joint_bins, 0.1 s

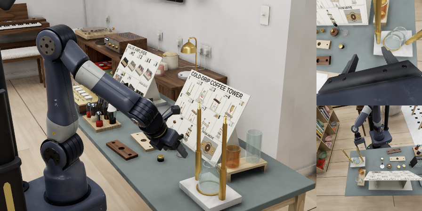R joints 65 9 110 44 54 -94, 325 -270 154, 61 4 -79, 7 -100 0, 72. Torso joints 363. Base. Camera -497 -1098 762, 63 69 -36, 73 -68 -2

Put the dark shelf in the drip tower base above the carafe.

123 127 131 129 131 120 169 128 128 128 128
